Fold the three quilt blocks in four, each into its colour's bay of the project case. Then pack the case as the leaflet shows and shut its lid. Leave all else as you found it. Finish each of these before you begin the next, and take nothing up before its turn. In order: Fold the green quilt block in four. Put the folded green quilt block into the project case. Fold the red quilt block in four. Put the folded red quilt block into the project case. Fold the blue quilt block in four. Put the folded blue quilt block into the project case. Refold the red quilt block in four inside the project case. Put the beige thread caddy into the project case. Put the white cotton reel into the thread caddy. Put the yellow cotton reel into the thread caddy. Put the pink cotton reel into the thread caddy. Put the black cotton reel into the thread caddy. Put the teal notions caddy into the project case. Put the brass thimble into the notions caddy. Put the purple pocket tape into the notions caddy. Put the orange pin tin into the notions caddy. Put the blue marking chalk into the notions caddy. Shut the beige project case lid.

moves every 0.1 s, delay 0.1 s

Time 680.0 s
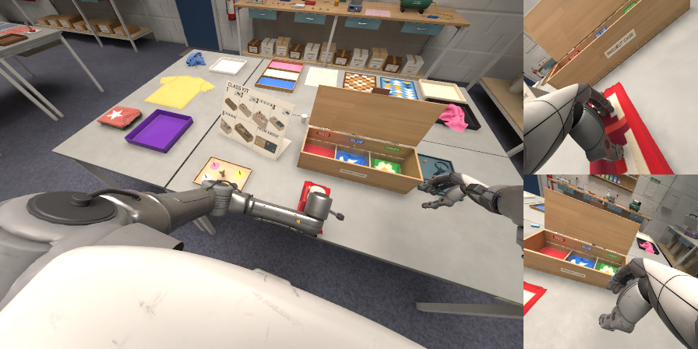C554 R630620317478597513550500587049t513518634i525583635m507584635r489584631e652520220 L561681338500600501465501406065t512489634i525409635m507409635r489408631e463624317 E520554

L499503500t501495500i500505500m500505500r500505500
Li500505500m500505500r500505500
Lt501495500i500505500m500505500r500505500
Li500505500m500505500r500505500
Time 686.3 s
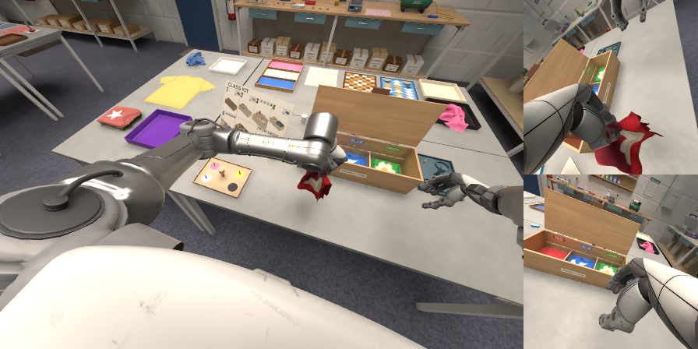C554 R630620316478597513550500587049t513518634i525583635m507584635r489584631e652520219 L558627344485599500407486466000t516464634i523449634m507449635r489449632e454588347 E520554

L495489506499517503500t502476491
L496491506499517503500t502476491
L496492507498517503500t502476491
L495492507498517503500t502476491
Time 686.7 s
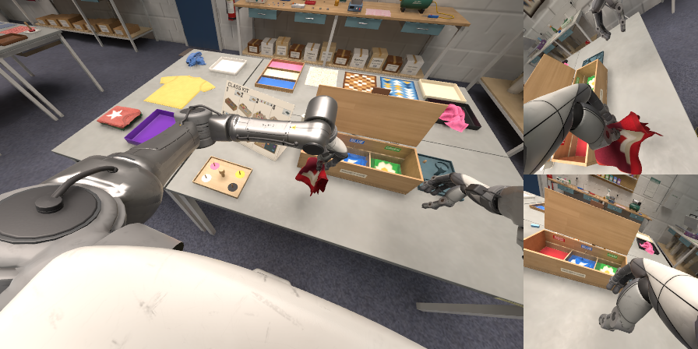C554 R631620316478597513550500587049t513518634i525583635m507584635r489584631e652520219 L557623347482598503402482490000t516464634i523449634m507449635r489449632e454581351 E520554

L495493507499516502500t502476491
L495495508499516502500t502476491
L494496508498516503500t502476491
L495497507499513503500t502476491
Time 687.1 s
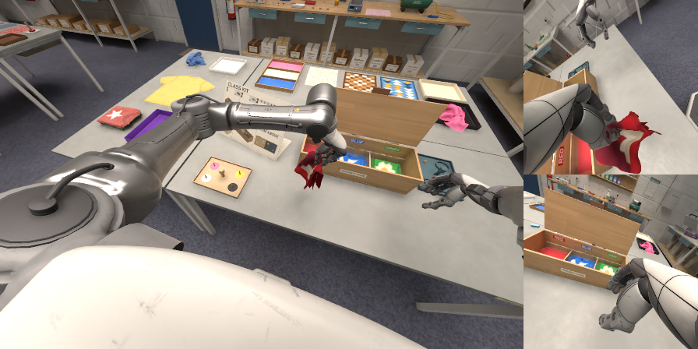C554 R630620316478597513550500587049t513518634i525583635m507584635r489584631e652520219 L555621351479598506404478515000t516464634i523449634m507449635r489449632e454574353 E520554

L496498505499510502500t502476491
Lt502476491
Lt502476491
Lt502476491
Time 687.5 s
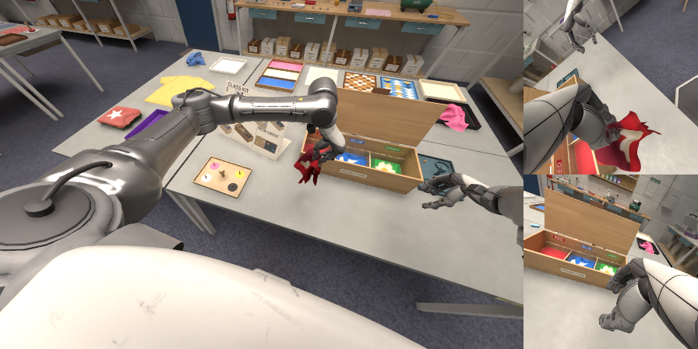C554 R630620316478597513550500587049t513518634i525583635m507584635r489584631e652520219 L553620353477597507408476530000t516464634i523449634m507449635r489449632e455571353 E520554

Lt502476491
Lt502476491
Lt502476491
Lt502476491
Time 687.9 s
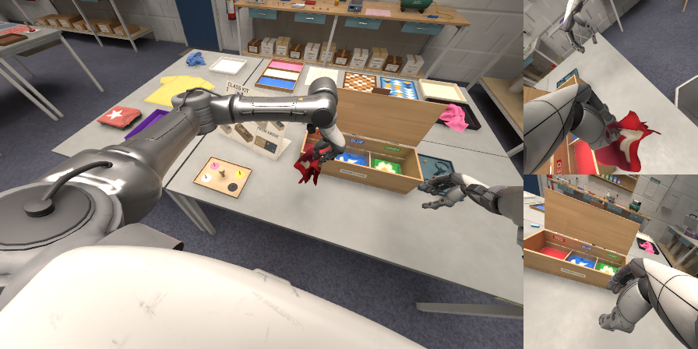C554 R630620316478597513550500587049t513518634i525583635m507584635r489584631e652520219 L553620353477597507408476530000t516464634i523449634m507449635r489449632e456571353 E520554

Lt502476491
Lt502476491
Lt502476491
Lt502476491 B502500500
Lt502476491 B509500500
Lt502476491 B519500500
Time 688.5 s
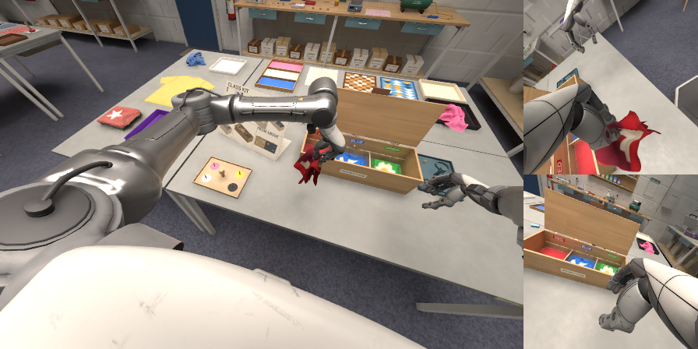C554 R631620317478597513550500587049t513518634i525583635m507584635r489584631e652520219 L554620353477597507408476530000t516464634i523449634m507449635r489449632e456571354 E520554

Lt502476491 B529500500
Lt502476491 B538500500
Lt502476491 B544500500
Lt502476491 B546500500
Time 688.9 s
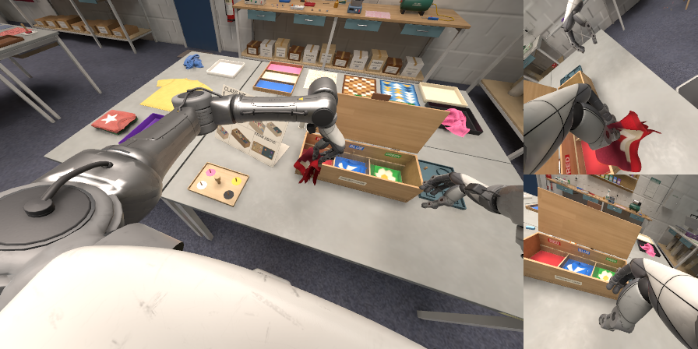C554 R631620317478597513550500587049t513518634i525583635m507584635r489584631e651520218 L554620354477597507408476530000t516464634i523449634m507449635r489449632e455572352 E520554

Lt502476491 B546500500
Lt502476491 B543500500
Lt502476491 B538500499
Lt502476491 B529500500
